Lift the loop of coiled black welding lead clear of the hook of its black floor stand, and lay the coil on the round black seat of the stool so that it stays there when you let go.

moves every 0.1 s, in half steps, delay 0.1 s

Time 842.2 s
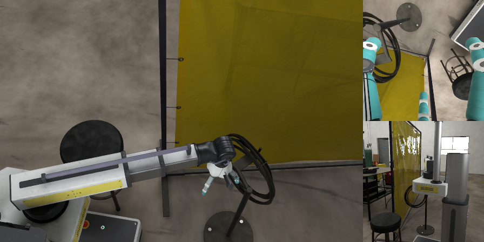C558 R546864413500600500401500516142t500418647i571541647m429541647e521803407

hold
R501500504501504499500
R506500508501508496500
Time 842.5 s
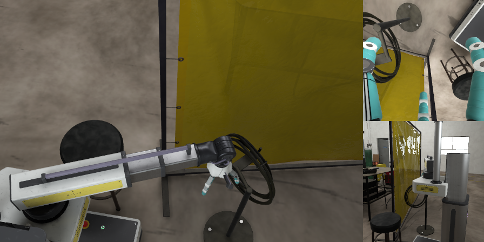C558 R546864413500600500401501516142t500418647i571541647m429541647e521803407

R512500517503518489500
R517498525505532483500
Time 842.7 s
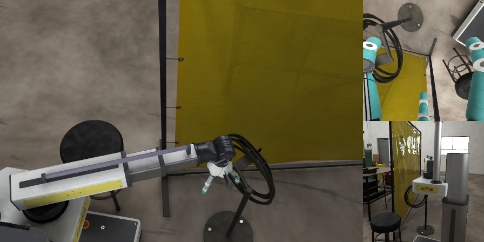C558 R547864415503600500402502520142t500418647i571541647m429541647e521803407

R522496535509542479500
R526492542515548476500
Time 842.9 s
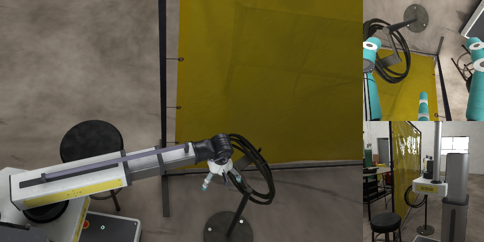C558 R549864418510600502406508532142t500418647i571541647m429541647e519803409

R528488546519552474500
R526486548522552474500
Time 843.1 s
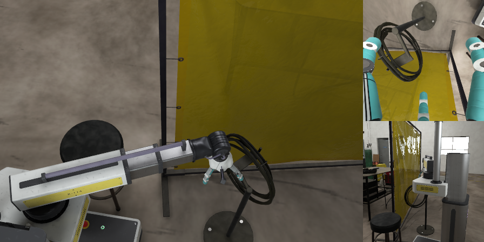C558 R552863422519598505414514549142t500418647i571541647m429541647e517803411

R525482549525552477500
R524478550528550477500
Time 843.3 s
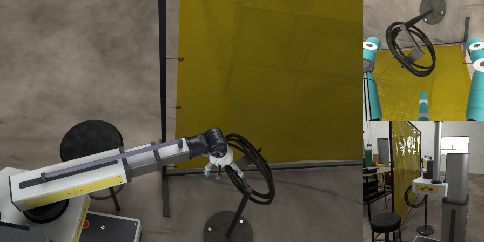C558 R555861428529595509426517566142t500418647i571541647m429541647e514803413

R522476549532548478500
R518474548534548480500
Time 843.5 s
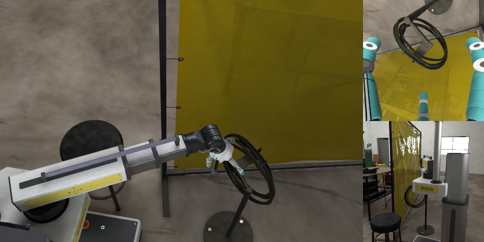C558 R558859433539591512441514579142t500418647i571541647m429541647e511803416

R517470549538546481500
R515466548541544484500
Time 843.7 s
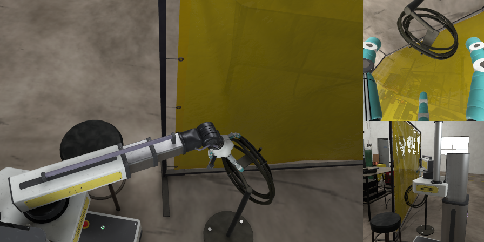C558 R560856438547587516456507590142t500418647i571541647m429541647e508803418

R512464548544542484500
R511462549545540485500
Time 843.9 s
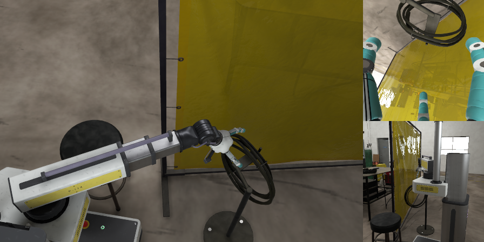C558 R562852444555581521471495595142t500418647i571541647m429541647e505803420

R507460548548538488500
R504456548549534489500
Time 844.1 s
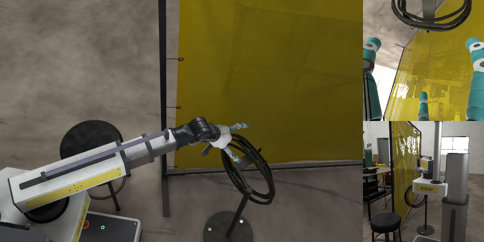C558 R563848449562574526484480597142t500418647i571541647m429541647e502803422

R502454547552532489500
R500452547554530490500
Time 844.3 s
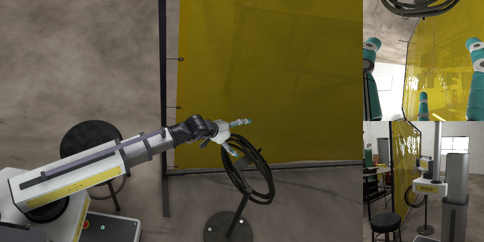C558 R563844454568567530495463593142t500418647i571541647m429541647e499803424

R495452545556528493500
R494448544557526496500
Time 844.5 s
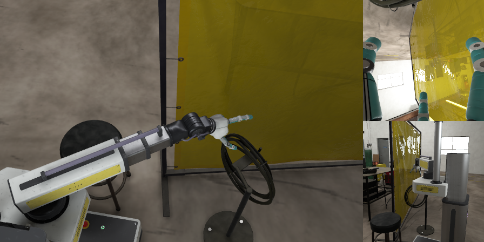C558 R563839459574558535503446584142t500418647i571541647m429541647e496803425

R491450541554520496500
R491454536549516498500
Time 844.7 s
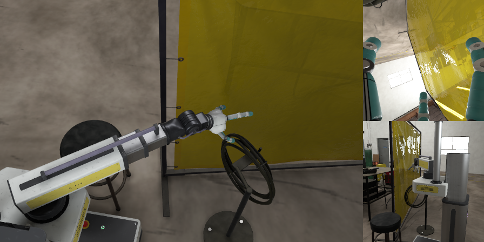C558 R563835463577552538508433574142t500418647i571541647m429541647e493803427

R491466527540512496500
R493476519527508498500
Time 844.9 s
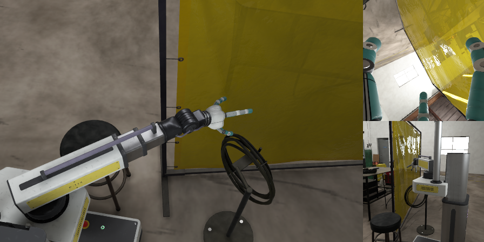C558 R562829467580542543512419557142t500418647i571541647m429541647e491802428

R496488510514504500500
R499494501
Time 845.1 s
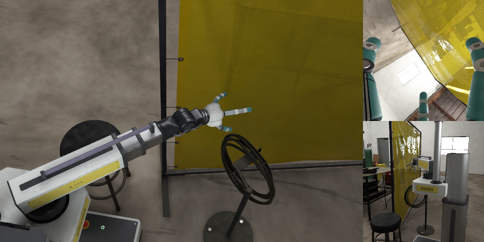C558 R561827469581538544513414550142t500418647i571541647m429541647e489803429

hold
hold
hold
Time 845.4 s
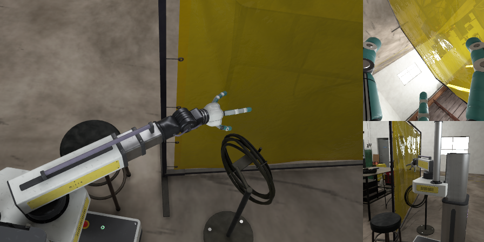C558 R561826469581538544513414549142t500418647i571541647m429541647e489803429

R500500500
R500508500e501506499
R500518500e501516499
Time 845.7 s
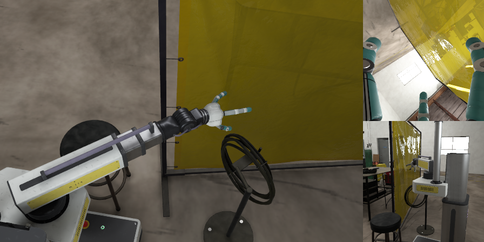C558 R561826469581538544513414549142t500418647i571541647m429541647e489803429

R500528500e501528499
R500536500e500536500
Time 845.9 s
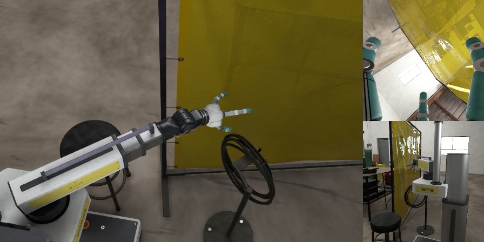C558 R561829469581538544513414549142t500418647i571541647m429541647e489804429

R500544500e501542499
R500552500e503546500
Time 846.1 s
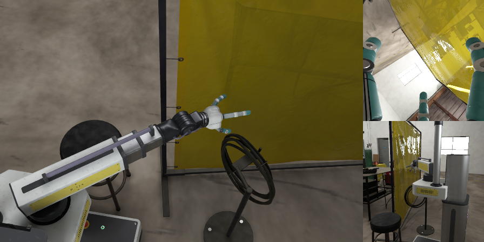C558 R561833469581538544513414549142t500418647i571541647m429541647e489808429

R500558500e504546501
R500556500e503546500
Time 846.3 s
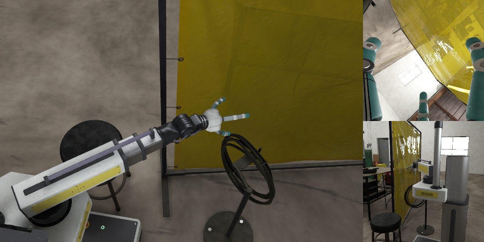C558 R561838469581539544514414550142t500418647i571541647m429541647e489813429

R500554500e503546500
R500550500e501546499
